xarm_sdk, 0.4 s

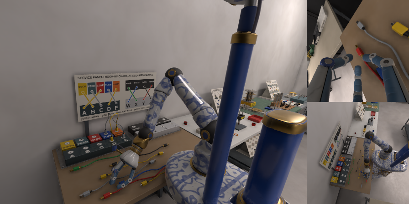R 259 366 51, -18 73 -66, 16 -64 -75, 27, tips 0 -22 147, 18 11 146, -18 11 146. Base. Camera -284 596 611, 76 -58 -30, -59 -81 6
arm.set_servo_cartesian([259.0, 366.5, 50.9, -131.4, 0.0, 14.0])
arm.set_gripper_position(161)
arm.move_thumb(0.0, -21.7, 146.7)
arm.move_index(18.4, 11.0, 146.3)
arm.move_middle(-18.2, 10.8, 146.4)
base.move(0.0, 0.0, 0.0)

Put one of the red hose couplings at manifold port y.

arm.set_servo_cartesian([252.4, 394.1, 25.2, -131.8, 0.2, 15.0])
arm.set_gripper_position(160)
arm.move_thumb(0.0, -21.8, 146.7)
arm.move_index(18.9, 10.9, 146.4)
arm.move_middle(-18.1, 10.8, 146.5)
base.move(0.0, -0.1, 0.0)
